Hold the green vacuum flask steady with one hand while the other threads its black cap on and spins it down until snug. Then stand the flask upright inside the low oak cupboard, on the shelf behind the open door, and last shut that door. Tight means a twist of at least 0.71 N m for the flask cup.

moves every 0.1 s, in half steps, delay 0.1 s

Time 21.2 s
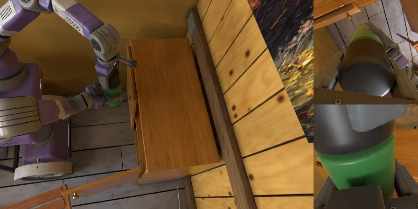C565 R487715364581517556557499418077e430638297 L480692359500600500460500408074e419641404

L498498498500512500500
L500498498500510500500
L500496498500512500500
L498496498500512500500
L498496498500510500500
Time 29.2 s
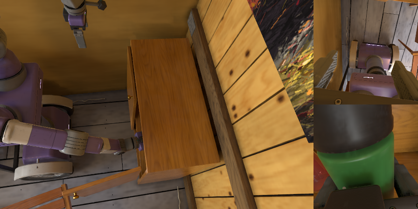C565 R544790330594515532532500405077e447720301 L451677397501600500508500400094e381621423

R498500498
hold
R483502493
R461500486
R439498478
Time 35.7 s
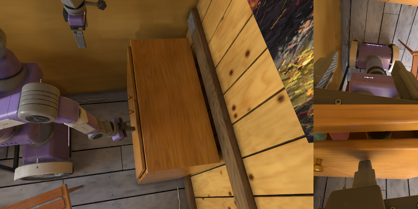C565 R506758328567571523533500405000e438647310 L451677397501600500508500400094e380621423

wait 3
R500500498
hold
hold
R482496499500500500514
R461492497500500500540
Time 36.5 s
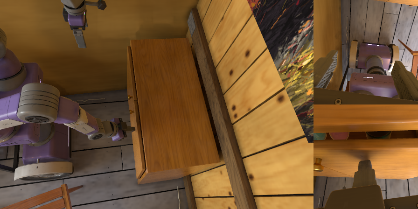C565 R505758328567571523533500406000e438647310 L451677397501600500508500400094e381621423

R444480493
R434470491500500500540
R434462493500500500540
R442458492498500500540
R456464493500500500540
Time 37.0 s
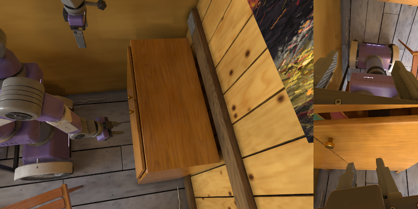C565 R489750326567571523533500406043e431638309 L451677397501600500508500400094e381621423

R471478495500500502540
R485490496500500502529
R496496499500500500500
hold
hold
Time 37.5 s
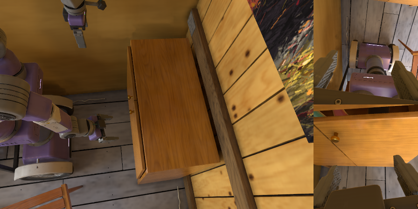C565 R483746325567571523533500405094e425632306 L451677397501600500508500400094e381621423

hold
hold
hold
hold
hold
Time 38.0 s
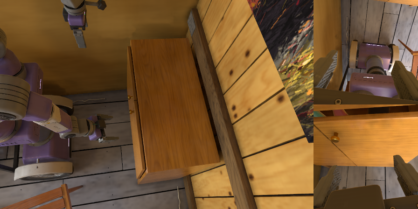C565 R483746325567571523533500406094e425632306 L451677397501600500508500400094e380621423

hold
hold
hold
hold
hold
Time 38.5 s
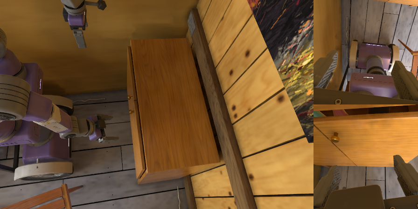C565 R483746325567571523533500406094e425632306 L451677397501600500508500400094e380621423

done
